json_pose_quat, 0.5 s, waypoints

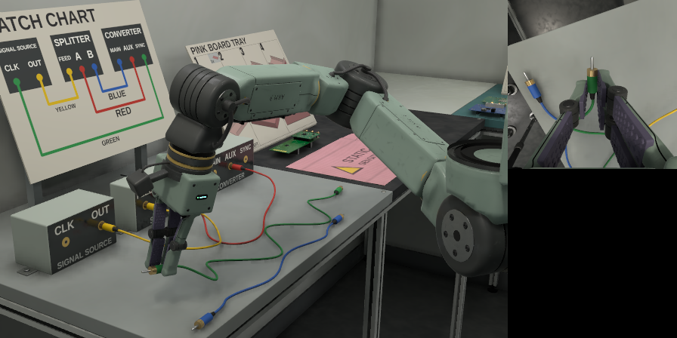R 652 106 71, 25 4 -97, 83 -52 19, 11. Camera 233 886 489, 33 -89 -31, -94 -35 0
{"arm": {"position": [0.652, 0.106, 0.071], "rotation": [0.045, 0.862, 0.490, 0.118], "gripper": 0.011}}

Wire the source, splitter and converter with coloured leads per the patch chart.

{"arm": {"position": [0.697, 0.091, 0.086], "rotation": [0.081, 0.923, 0.289, 0.240], "gripper": 0.000}}
